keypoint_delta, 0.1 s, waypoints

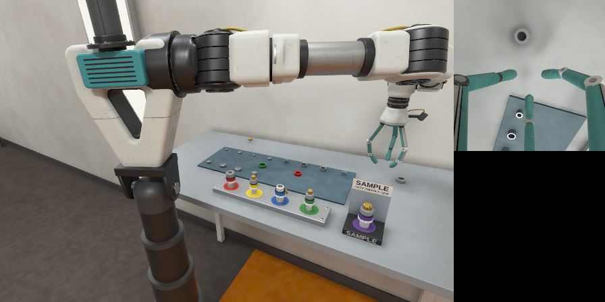R 539 468 823, -1 100 0, -71 -1 -71, 45, tips 0 -30 199, 25 15 200, -25 14 199. Base. Camera 561, -3 42 91, 100 8 0

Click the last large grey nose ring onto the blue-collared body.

R560533496506500503499501497t500500500i500500500m500500500 B500501500
